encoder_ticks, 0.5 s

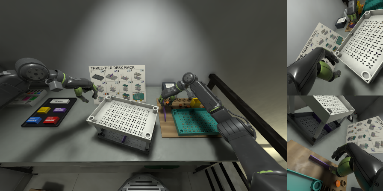R joints 56 29 -41 72 83 -88 -59, 541 -150 105, -1 0 -100, 4 100 0, 23, tips 15 28 124, 23 66 126, 6 66 125, -10 41 66, -22 39 59. L joints 72 71 -55 113 92 -71 0, 452 272 249, 0 0 -100, -76 64 0, 23, tips 15 -28 125, 24 -66 126, 6 -66 125, -10 -40 66, -21 -39 60. Torso joints 379. Base. Head 0 43. Camera 106 1 593, 73 0 -68, 0 -100 0
2687,2373,1583,2866,2997,1046,1379,23,15,28,124,23,66,126,6,66,125,-10,41,66,-22,39,59,2870,2859,1417,3335,3090,1235,2051,23,15,-28,125,24,-66,126,6,-66,125,-10,-40,66,-21,-39,60,379,0,0,2048,2048,2536

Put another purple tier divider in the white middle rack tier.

2670,2371,1581,2858,2989,1063,1362,23,15,28,124,23,66,126,6,66,125,-10,41,65,-21,39,59,2870,2859,1417,3334,3090,1235,2051,23,15,-27,124,24,-66,126,6,-66,125,-10,-40,66,-21,-39,60,379,0,0,2048,2049,2536
